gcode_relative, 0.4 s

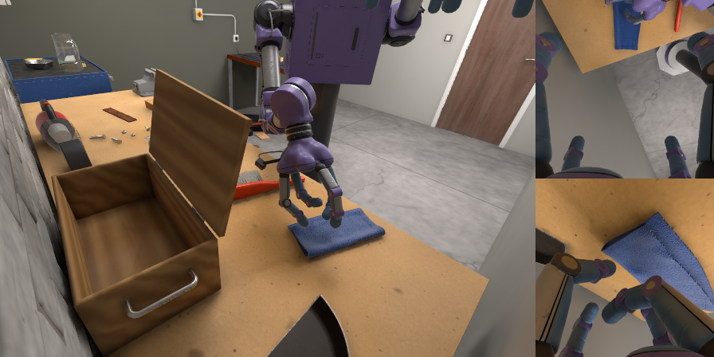R 732 -168 76, 48 22 -85, -40 92 1, 40, tips 0 -30 179, -23 0 138, 0 30 179, -72 0 179. L 685 -7 500, 0 0 -100, -44 -90 0, 195, tips 0 110 179, 110 0 179, 0 -110 179, -110 0 179. Camera 1196 -324 478, -84 7 -54, 5 100 5

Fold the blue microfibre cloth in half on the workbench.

T1 G91 G1 X-19.1 Y-6.2 Z-29.6 A0.0 B0.0 C-1.1 S40.6
